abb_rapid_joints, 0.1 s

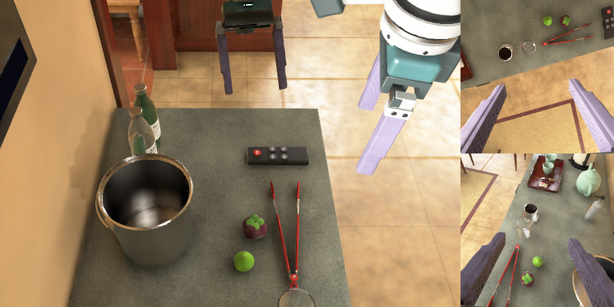R joints -33 36 35 114 -86 75 -69, 257 -265 427, 46 64 -61, 81 -58 1, 80. L joints 91 5 -73 77 -91 102 17, 350 -18 573, -2 -10 -99, -82 -57 7, 80. Torso joints 1006. Camera 703 122 946, -46 -46 -76, -71 71 0
T_ROB_R: MoveAbsJ [-33.3,35.9,34.6,114.1,-86.3,74.5,-69.1], vmax, fine, tool0;
T_ROB_R: g_MoveTo 80.0;
T_ROB_L: MoveAbsJ [90.5,5.4,-72.5,76.9,-90.7,102.0,16.6], vmax, fine, tool0;
T_ROB_L: g_MoveTo 80.0;
Set_torso [1006.2];

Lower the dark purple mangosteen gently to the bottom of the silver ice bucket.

T_ROB_R: MoveAbsJ [-33.2,35.4,33.3,113.8,-85.8,74.8,-70.5], vmax, fine, tool0;
